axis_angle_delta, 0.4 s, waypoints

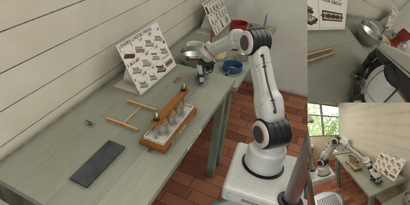R 507 -549 838, 0 -2 -100, 36 -93 2, 19, tips 24 38 155, 24 95 157, 9 62 105, -14 57 94, -30 56 85. Camera 95 1032 1772, 34 -75 -56, -91 -41 0

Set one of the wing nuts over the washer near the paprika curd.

position: 0.0 0.0 0.0; gripper: 1.1; thumb: 0.0 0.5 0.0; index: 0.1 -0.7 0.0; middle: 0.0 0.0 0.0; ring: -0.1 0.0 0.0; little: 0.0 0.0 0.0
